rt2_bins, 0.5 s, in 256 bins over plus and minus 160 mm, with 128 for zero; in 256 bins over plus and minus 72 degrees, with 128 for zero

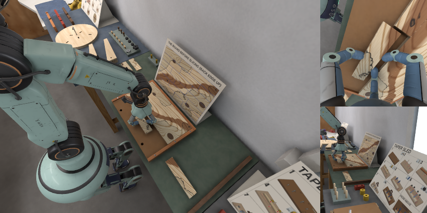R 282 2 24, -5 -1 -100, 99 14 -5, 42, tips 0 -32 133, 23 16 132, -22 16 132. Base. Camera 208 -352 693, 23 49 -84, 90 -44 0

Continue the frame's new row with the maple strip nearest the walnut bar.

0 128 133 123 128 128 128 207 128 128 128 128 128 128 128 128 128 128 128 128
